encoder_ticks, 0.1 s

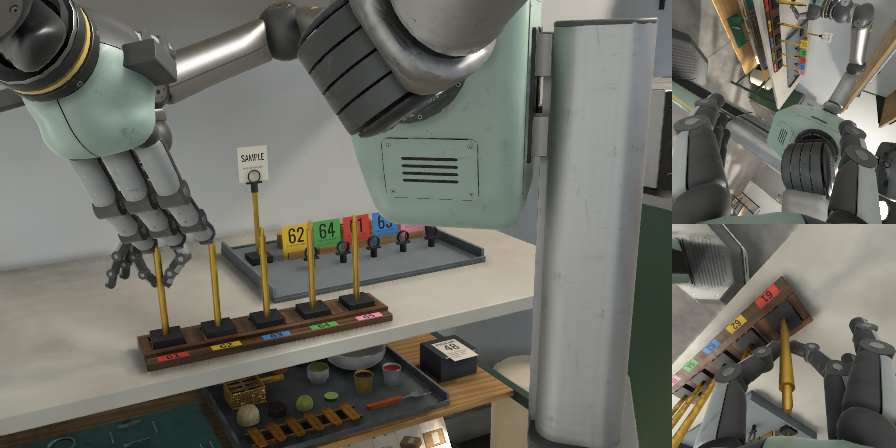R joints 96 24 -109 91 -73 5 149, 552 -119 137, 1 0 -100, 99 13 1, 5, tips 0 -11 144, 23 79 145, 0 12 146, -23 78 145. L joints 56 143 -61 129 -41 85 -132, 206 367 450, 11 -88 -47, 24 -44 87, 126, tips 0 76 145, 23 -74 147, 0 -74 147, -23 -74 147. Torso joints 848. Base. Camera -89 827 527, 32 -91 -27, -95 -32 -3
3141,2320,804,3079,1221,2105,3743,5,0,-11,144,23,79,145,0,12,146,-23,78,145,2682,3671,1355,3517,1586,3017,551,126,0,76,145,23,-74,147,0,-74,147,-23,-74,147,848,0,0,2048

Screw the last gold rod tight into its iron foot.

3136,2320,811,3077,1215,2101,3793,0,0,18,126,23,79,145,0,-30,115,-23,78,145,2682,3671,1353,3517,1585,3016,548,126,0,76,145,23,-74,147,0,-74,147,-23,-74,147,849,0,0,2048
